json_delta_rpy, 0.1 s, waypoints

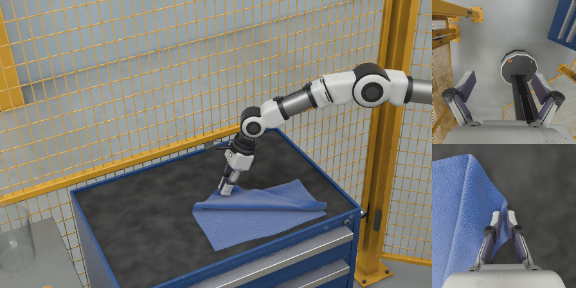R 749 -573 981, 39 -6 -92, -15 -99 0, 11. L 563 247 1147, 0 0 -100, 0 -100 0, 96. Camera 1354 716 2148, -34 -74 -58, -90 44 -4

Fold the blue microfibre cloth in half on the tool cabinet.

{"right": {"position": {"x": 0.9, "y": 6.3, "z": -4.0}, "rotation": {"roll": 0.3, "pitch": 0.5, "yaw": 0.1}, "grip": 0.08}, "left": {"position": {"x": 0.6, "y": 0.0, "z": -0.1}}}
